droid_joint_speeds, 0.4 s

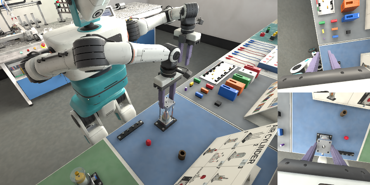R joints 112 -15 -111 77 -62 71 87, 380 138 151, 0 0 -100, -8 -100 0, 57. L joints 101 91 -81 127 -77 106 -56, 302 387 235, 0 0 -100, 100 -8 0, 37. Torso joints 333. Base. Camera 696 -318 684, -57 51 -65, 71 70 -7

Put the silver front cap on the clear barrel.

[-0.01, 0.00, -0.01, 0.01, -0.01, -0.02, 0.01, 0.63, 0.00, 0.00, 0.00, 0.00, 0.00, 0.00, 0.00, 0.71, 0.000, 0.000, 0.000, 0.000]
